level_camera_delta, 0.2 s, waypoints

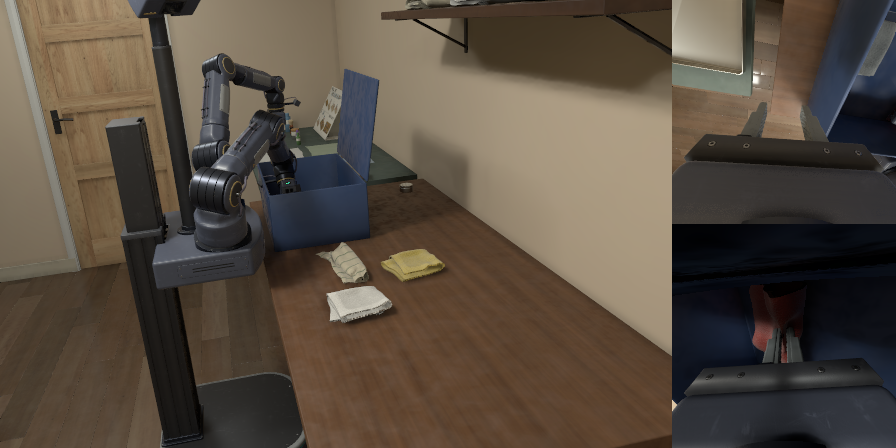R -203 654 1953, 13 81 -57, -17 58 80, 7. L -264 469 2372, 0 100 0, 28 0 -96, 48. Base. Camera 711, -3 33 94, 100 8 0

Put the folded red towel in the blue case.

R498509507499500499497 L500500500500500500500 B500500500
